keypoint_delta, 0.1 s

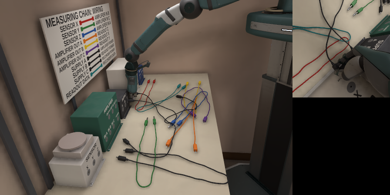R -116 518 1125, -8 76 64, -14 63 -76, 8, tips 16 34 124, 24 57 126, 5 57 124. Base. Camera 567, -4 44 90, 100 9 0

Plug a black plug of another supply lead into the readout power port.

R491500503497504495499495507t503532484i496481491m500486493 B500500500
